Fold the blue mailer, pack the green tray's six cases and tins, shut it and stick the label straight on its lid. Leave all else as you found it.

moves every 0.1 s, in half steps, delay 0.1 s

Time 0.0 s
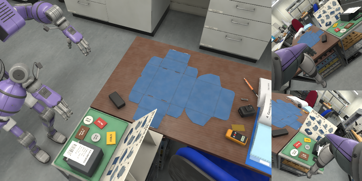C553 R408706380500600500587500451096t515488623i521606624m504606625r487607622e342697347 L410716483500600500413500549096t515512623i521394624m504394625r487393622e331687537

hold
B501501500
B502504500
B504507501
B506511501
B509515501
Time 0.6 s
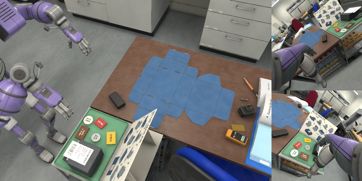C553 R410705381500600500587500451096t515488623i521606624m504606625r487607622e343697347 L412716484500600500413500549096t515512623i521394624m504394625r487393622e333687538

B511519501
B513522502
B514524502
B516527502
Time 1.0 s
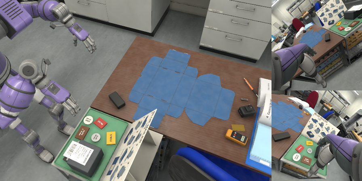C553 R419706387500600500587500451096t515488623i521606624m504606625r487607622e354697354 L420716489500600500413500549096t515512623i521394624m504394625r487393622e342687544

B517530502
B519533503
B521535503
B522536503
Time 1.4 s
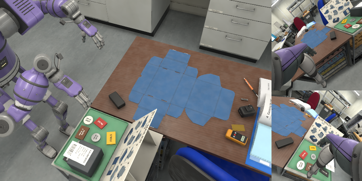C553 R432705395500600500588500452096t515488623i521606624m504606625r487607622e368697362 L433716498500600500412500548096t515512623i521394624m504394625r487393622e355687552

B522538503
B523540503
B523540503
B524541503
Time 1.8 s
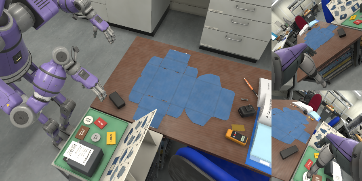C553 R448705405500600500588500452096t515488623i521606624m504606625r487607622e385697372 L448716508500600500412500548096t515512623i521394624m504394625r487393622e370687562

B523540503
B524541503
B523540503
B523539503
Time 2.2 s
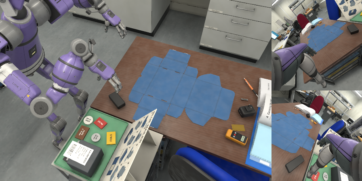C553 R463705415500600500588500453096t515488623i521606624m504606625r487607622e398697380 L462716518500600500412500547096t515512623i521394624m504394625r487393622e382687570

B522538503
B522537503
B520533503
B519532503
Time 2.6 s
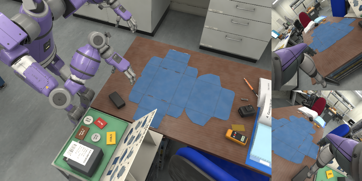C553 R480706426500600500589500454096t515488623i521606624m504606625r487607622e414697390 L478717529500600500411500546096t515512623i521394624m504394625r487393622e396687580

B517529502
B515526502
B513523502
B511520502
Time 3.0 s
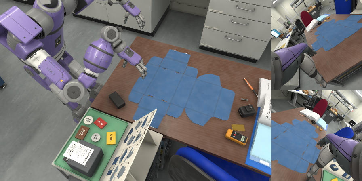C553 R492706434500600500589500454096t515488623i521606624m504606625r487607622e427697398 L490717537500600500411500545096t515512623i521394624m504394625r487393622e408687588

B510517501
B508514501
B506510501
B503506501
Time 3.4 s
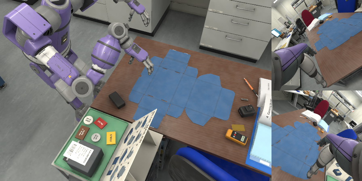C553 R499706440500600500589500455096t515488623i521606624m504606625r487607622e434697403 L496717542500600500411500545096t515512623i521394624m504394625r487393622e415687592

hold
B501501500
hold
B501502500
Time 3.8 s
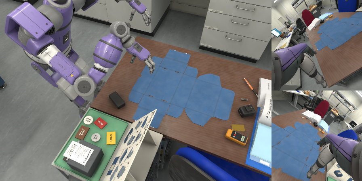C553 R501705441500600500589500455096t515488623i521606624m504606625r487607622e436697404 L498716543500600500411500545096t515512623i521394624m504394625r487393622e416687594

B502503500
B502504500
B503505500
B503505500
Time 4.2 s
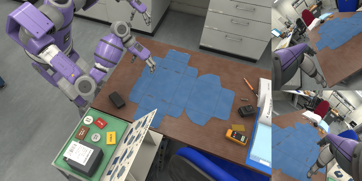C553 R502705441500600500589500455096t515488623i521606624m504606625r487607622e437697404 L499716544500600500411500545096t515512623i521394624m504394625r487393622e417687594

B504506501
B504507501
B504507501
B504508500
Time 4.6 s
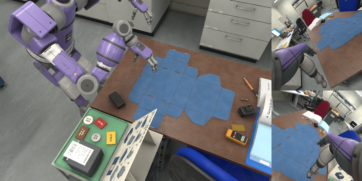C553 R504706443500600500589500455096t515488623i521606624m504606625r487607622e440697406 L501716546500600500411500545096t515512623i521394624m504394625r487393622e419687596

B505508500
B505509501
B506509501
B506509501
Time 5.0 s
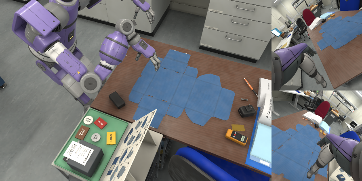C553 R508706445500600500589500455096t515488623i521606624m504606625r487607622e443697408 L504716548500600500411500545096t515512623i521394624m504394625r487393622e422687598

B506509501
B505510501
B505510500
B506510500
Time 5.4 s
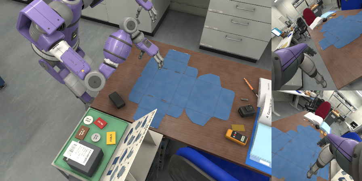C553 R512706448500600500590500455096t515488623i521606624m504606625r487607622e448697411 L508716551500600500410500544096t515512623i521394624m504394625r487393622e427687601

B506510501
B506509501
B505509501
B505509501
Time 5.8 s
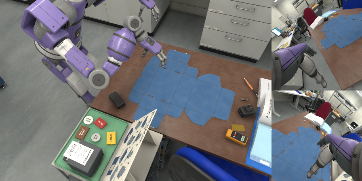C553 R516706451500600500590500456096t515488623i521606624m504606625r487607622e452697414 L512717554500600500410500544096t515512623i521394624m504394625r487393622e431687604

B505509501
B505508500
B504507500
B504507501
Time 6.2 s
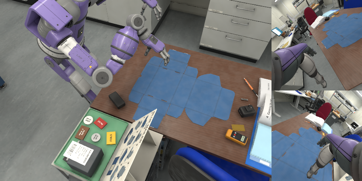C553 R520706454500600500590500456096t515488623i521606624m504606625r487607622e456697416 L516716556500600500410500544096t515512623i521394624m504394625r487393622e434687606

B504506501
B503506500
B503505500
B503505500
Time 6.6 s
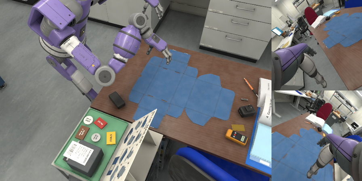C553 R522706455500600500590500456096t515488623i521606624m504606625r487607622e458697418 L518716558500600500410500544096t515512623i521394624m504394625r487393622e435687607

B502504501
B501503500
hold
hold
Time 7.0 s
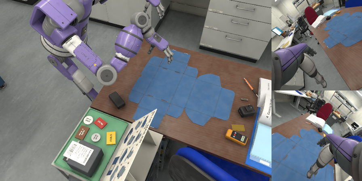C553 R524706457500600500590500456096t515488623i521606624m504606625r487607622e459697419 L519717559500600500410500544096t515512623i521394624m504394625r487393622e437687608

hold
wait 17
Lm500501500
Li498500500m500515500r500508501
Li496500500m500547485r500538496
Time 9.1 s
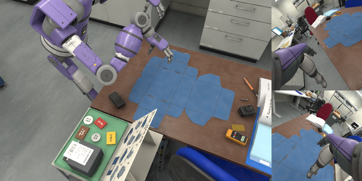C553 R524706456500600500590500456096t515488623i521606624m504606625r487607622e459697419 L519716559500600500410500544096t515512623i521394624m504394625r487393622e437687608

Li495500500m501556465r502563471
Lm502543453r502555450
Li498500500m502519463r503529453
Lr501506471
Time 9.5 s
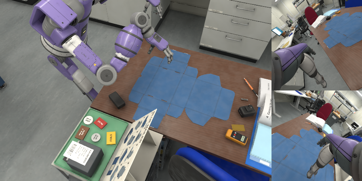C553 R524706456500600500590500456096t515488623i521606624m504606625r487607622e459697419 L519716559500600500410500544074t515512623i516395624m505451593r489455596e437687608

Lr500500490
Lr500499495
R500508496500492500500t500505501i500495501m500494500r500495500 L505512489498502498500t500495501i499505501
R504520486500478500500t500511501i500489501m500489500r500489500 L514532467497508494500t500489501i499511501
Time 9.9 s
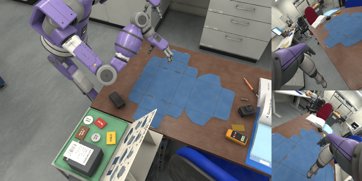C553 R524706456500600500590500456096t515488623i521606624m504606625r487607622e459697418 L519717559500600500410500544072t515512623i516395624m506457575r490460567e437688608

R506530481500470500500t500511501i500488501m500488500r500488500 L518544448495512491500t500488501i500511501
R509534479500466500500t500512500i500488500m500488500r500488500 L517546438495514491500t500489499i500512496
R511534479500464500500t500512500i500489500m500488500r500488500 L514544435495512489500t500490494i500513488
R509536479500464500500t500512500i500489500m500488500r500488500 L506540434493512489500t500488487i501514483
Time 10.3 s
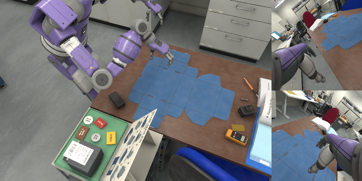C553 R525711453500600500597500474078t515500624i521592626m504593625r488594622e454698413 L523724550505600497414506550053t515500624i515408625m506457575r490459566e441691607

R509538477502466500500t500513500i500489500m500488500r500488500 L496534431493510489500t500488484i501510487
R509536479502466498500t500501500i500500499m500499500r500494500 L490530428493506491500t500494490i501503493
R508534481500466498500t500508500i500496500m500498500r500495500 L485528426493502491500t500495493i500502498
R506532483500466500500t500499500m500498500r500498500 L482528429495502491500t500496498i500503499m500500499
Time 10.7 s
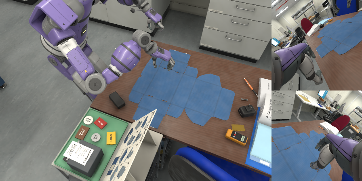C553 R527718449500600500600500499052t515514624i521580625m504580625r488580622e447699407 L523732535512599492418514556031t516485609i516423608m506457575r490459566e443698602

R506532481500464500500t500504500i500495500m500495500r500496500 L478524431495502491500t500499498i500501500
R508534481500464500500t500503500i500496500m500495500 L476520429493504493500t500499499
R508534481500466500500t500509499i500495500m500498500 L476516431493502493500
R506536481500466500500t501520496i500489498m500495498 L476518431495502493500
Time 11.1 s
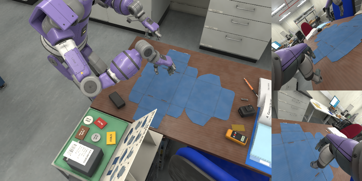C553 R528725445500600499597500525047t515516625i521577625m504577625r488576622e443698404 L519737520517598488420521556028t516483607i516424607m506457574r490459566e440708593

R506536483502466500500t500502500i500498500m500499500 L476518431495502493500m500500501
R506536481502464500500t500495501i500502500 L476520429497502494500
R509536479500464500500 L474520427497500494500
R511536479500464498500 L473520424496500496500
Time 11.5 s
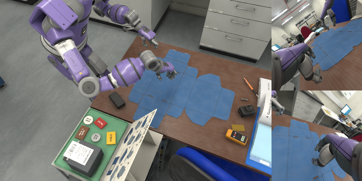C553 R530734441500600500586500551038t515522624i521573625m504575625r488576622e442697402 L513741504522596485422527556027t516482606i516424607m506457575r490459566e433718577

R510534481500466498500i500501500 L471514424495500495500
R508534481500466500500 L470508426495500495500e476516445
R506534481500464500500 L472506430496500496500e496512463
R506534483500464500500 L476506431496500496500e513512473
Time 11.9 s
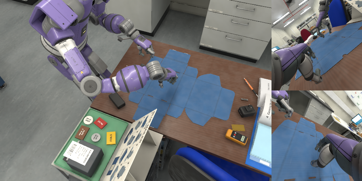C553 R532741437500600500571500571041t515519625i521575625m504575625r488576622e445696403 L507744488526595482423531555027t516482606i516424607m506457575r490459566e429722565

R504528484500472500500 L482508444496500496500e514510482
hold
R500502498498496500500 L497500494
hold
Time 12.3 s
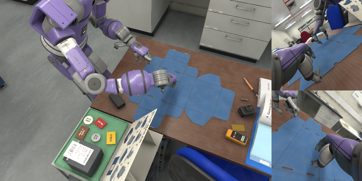C553 R532746434500600501559500581041t515519625i521575625m504575625r488576622e448695405 L505745479528594481423534554027t516482606i516424607m506457575r490459566e431723562

L500500500
hold
hold
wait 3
R502512500 L500516500503498506500e514504502
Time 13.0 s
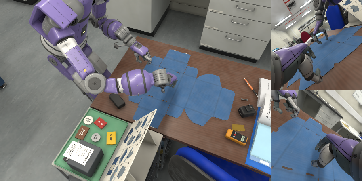C553 R532745434500600500558500581041t515519625i521575625m504575625r488576622e448695405 L505745479528594480423534554027t516482606i516424607m506457575r490459566e431723562

R502522500 L500532500507494511500e528508501
R504528502 L502540498509492513500e534508498
R504526502 L504538496509492513500e535508494
R500528502 L504536498509492513500
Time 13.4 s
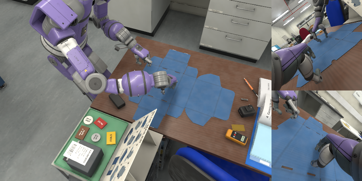C553 R533750435500600500558500581041t515519625i521575625m504575625r488576622e449697407 L505751479522597486419526553027t516482606i516424607m506457575r490459566e437725562

R498526500 L504534500509492513500
R498516500 L502520498505494509500
R500506500
L500500500
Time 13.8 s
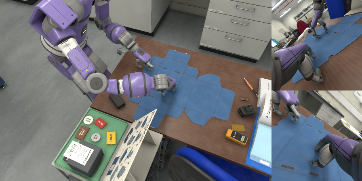C553 R533754435500600500558500581041t515519625i521575625m504575625r488576622e449698408 L505757479515598491415518550027t516482606i516424607m506457575r490459566e438726559

hold
Le505500505
L500502500
L500504500e515500510
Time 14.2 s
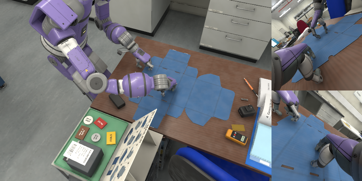C553 R533754435500600500558500581042t515519625i521575625m504575625r488576622e449698408 L505757479515598491415518550027t516482606i516424607m506457575r490459566e439726559

hold
L500502500
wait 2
L502502500
L502504500
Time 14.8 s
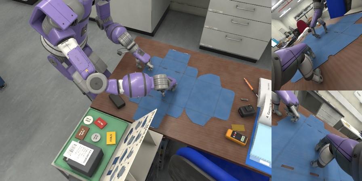C553 R533754435500600500558500581042t515519625i521575625m504575625r488576622e449698408 L505757479515598491415518550027t516482606i516424607m506457575r490459566e440726560

hold
hold
hold
L500502500
hold
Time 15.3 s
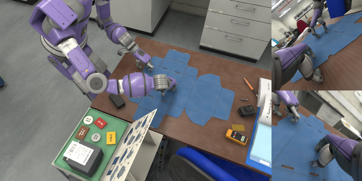C553 R533754435500600500558500581042t515519625i521575625m504575625r488576622e449698408 L505758479515598491415518550027t516482606i516424607m506457575r490459566e440726560

hold
hold
L502502500
L502504500
Lt501501500
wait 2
R500504502
R500506502
Lt500501501
R500506500
hold
Ri500501501
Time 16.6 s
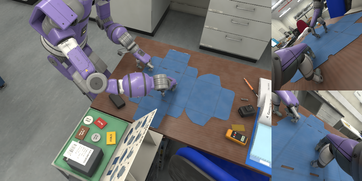C553 R533754435500600500558500581042t515518625i521574625m504575625r488576622e449698408 L505758479515598491415517550027t516482607i516424607m506457575r490459566e440726560

hold
L504504498
Ri500502500 L509504495
L513504495
L513504495
Ri500503500 L513504495
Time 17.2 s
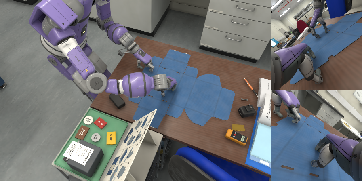C553 R533754435500600500558500581042t515518625i521574625m504575625r488576622e449698408 L507758478515598491415517550028t516483607i516424607m506457575r490459566e442726559

L511504495
L508504497t500500499
L504504498
Lt500499499
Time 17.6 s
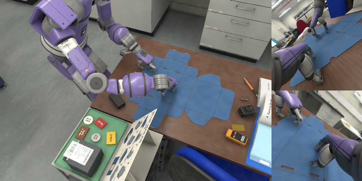C553 R533754435500600500558500581042t515518624i521576625m504575625r488576622e449698408 L508758478515598491415517550029t516484607i516424607m506457575r490459566e443727558

Ri500501501
hold
L504504498t500499499
L506504497t500498499
L506504497
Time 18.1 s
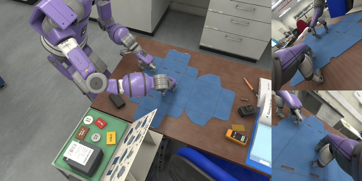C553 R533754435500600500558500581042t515519625i521576626m504575625r488576622e449698408 L509758477515598491415517550028t516483606i516424607m506457575r490459566e443727558

Ri501501500 L507504495
hold
Ri501500500
hold
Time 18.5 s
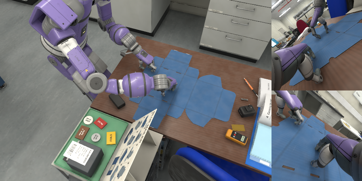C553 R533754435500600500558500581042t515519625i521576626m504575625r488576622e449698408 L509758477515598491415517550027t516482606i516424607m506457575r490459566e444727558

hold
R500510500i500499500 Lt501500500
R500512500
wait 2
L502500498
L504498498
L504496498
